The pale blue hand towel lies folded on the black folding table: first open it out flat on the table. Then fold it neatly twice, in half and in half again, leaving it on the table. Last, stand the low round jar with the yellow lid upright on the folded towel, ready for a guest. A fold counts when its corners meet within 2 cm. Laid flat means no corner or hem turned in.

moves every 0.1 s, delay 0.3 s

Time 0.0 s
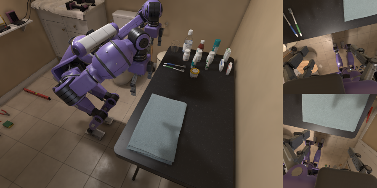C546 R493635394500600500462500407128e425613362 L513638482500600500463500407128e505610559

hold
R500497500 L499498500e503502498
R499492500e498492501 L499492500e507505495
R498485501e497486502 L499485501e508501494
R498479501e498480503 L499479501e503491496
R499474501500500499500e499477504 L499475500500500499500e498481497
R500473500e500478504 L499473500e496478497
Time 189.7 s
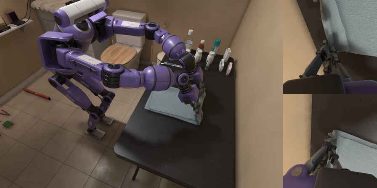C546 R578685393554581478425558531000e463617390 L594684431554581478425559530002e513622513

R511518494494501486500e500514503 L512518496494500486500
R510517495494500486500 L510517496494500486500
R505511496496499491500 L506511498496500490500
L502505499
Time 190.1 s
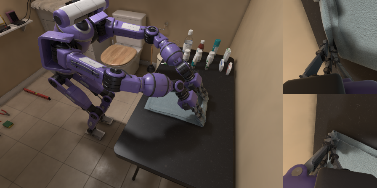C546 R583693391566570473436572526000e463624391 L599693429567569473436572526002e512629514

R500501498
hold
R501502498500501500520 L501501500500500500517
R503496497 L503496499e501494498
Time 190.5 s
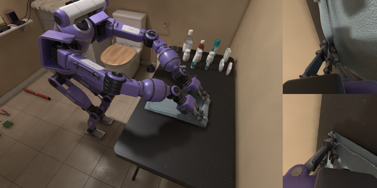C546 R586698390575558470446581522000e463629391 L602697428576557469447582521002e511635514

R505490496500500500540 L506489499500500500537
R506487496 L507486498
R506486497499500500540 L506486497500500500540
R506486498499500500540 L505485496500500500527
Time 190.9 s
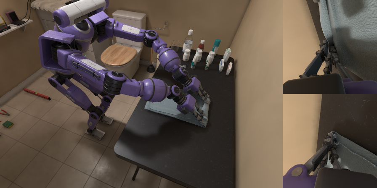C546 R586697389575558470446581522000e463629392 L602696427576557469447582521006e512634514

R507486497500500500540 L506485497500500500532
R507485498500500500540 L507486497
R507485498500500500540 L507485497500500500538
R507486498500500500540 L506486497
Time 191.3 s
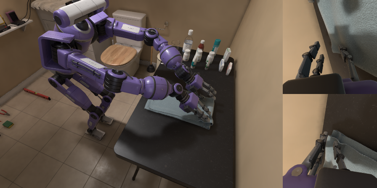C546 R589691388575558469446581521036e464626393 L605690426576557469447582521062e512631512

R506488498 L506487497
R504493499
L502497499
hold
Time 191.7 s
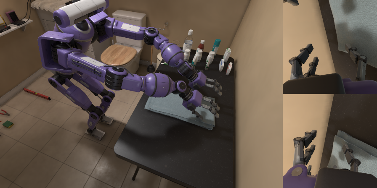C546 R592685387575558469446581522105e466623394 L608684425576558469446582521107e512628510

L500500500
R498497500500500500462 L497497501501500500462
R487483505502500503500 L487483506502500504500
R474469510504500508460 L475469511504500508460
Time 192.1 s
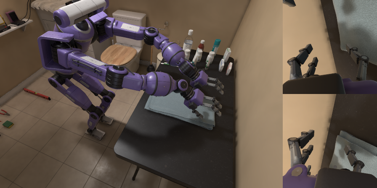C546 R593683386575558469446581522108e466623395 L609682425576558469446582521107e512627508

R464469515505500512500e484462480 L464471517506500512500e505467526
R458481518506500515500 L458483520507500516460e502471526
R458491518507500517460 L460493523507500517460e501478525
R459496517507500518460 L462498526507500518474e501483521
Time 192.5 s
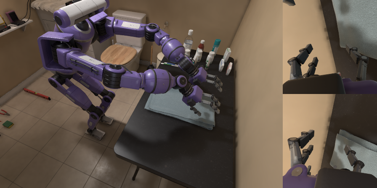C546 R587676388572563471442578524108e463616389 L604675427572562471442578523103e513621515

R459496517507500518477 L461498527507500518500
R457496518508500517500 L460497528507500517500
R455498519508500517500 L458499528507500517500
R454499519507500517500 L456500526507500517500
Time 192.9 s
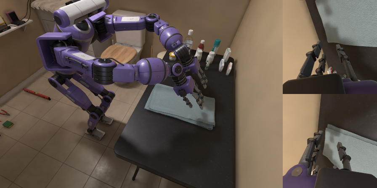C546 R569670396556580477426560530048e456604383 L586670437555580478426560530042e514611526

R453503520506500516500e491491494 L454502523507500516500e498491513
R452506521506500515500e491493493 L452506521507500515500e498493513
R452510520506500514500e491498492 L452511520506500514500e498499515
R454516519505500513500e491502492 L453517520505500513500e498503515
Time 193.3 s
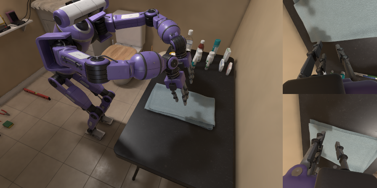C546 R549669404534593487414537535042e451600379 L567669449534593486414537535042e514607535

R456521519505500512500e492504492 L455521519505500512500e499505512
R456524519504500511500 L456524518505500511500e499508512
R457527517504500509500 L457526517504500509500e499509512
R461525516504500508500 L462525516503500508500e499509510
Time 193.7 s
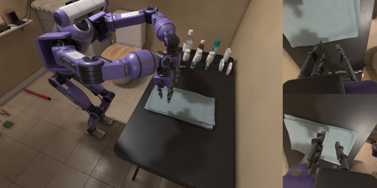C546 R529673412516599494409517537042e447598375 L547673458516599494409517537042e513605542

R475516510 L476517510e499505507
hold
hold
hold
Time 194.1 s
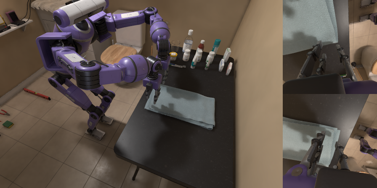C546 R510684420502600499407502537042e443601371 L528684465503600500407503538042e512609548

R508514495501495505496 L500500500
R514526490502490508500
R511527492502493506500
R505520496501497502500
